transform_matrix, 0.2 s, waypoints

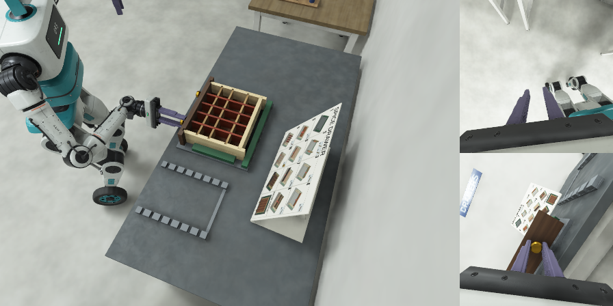R 554 -288 51, 87 -50 0, -18 -30 -94, 29. L 331 301 196, 0 0 -100, -9 -100 0, 34. Base. Camera 624 -1028 1021, 9 50 -86, 99 -17 0
right matrix: -0.468 -0.178 0.866 0.554 -0.811 -0.303 -0.500 -0.288 0.351 -0.936 -0.003 0.051; gripper: 0.029
left matrix: 0.996 -0.088 0.001 0.331 -0.088 -0.996 -0.004 0.301 0.001 0.004 -1.000 0.196; gripper: 0.034
base: 0.000 0.000 0.000

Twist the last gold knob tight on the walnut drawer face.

right matrix: -0.468 -0.179 0.866 0.554 -0.810 -0.305 -0.501 -0.288 0.354 -0.935 -0.002 0.051; gripper: 0.045
